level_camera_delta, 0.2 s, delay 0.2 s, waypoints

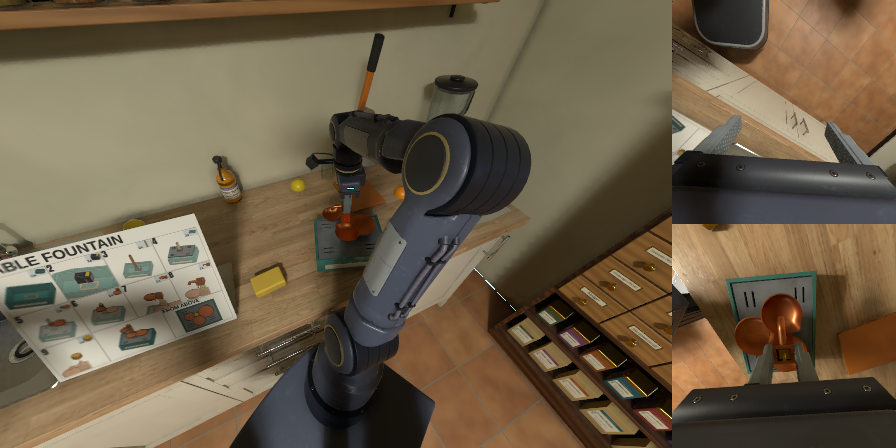R 29 456 485, 0 100 0, -12 0 99, 25. L -574 426 -153, 0 100 0, -59 0 -81, 110. Base. Head -54 48. Camera 639, 0 74 67, 100 0 0

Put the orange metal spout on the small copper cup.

R499502500499501500519 L500500501 B500500501
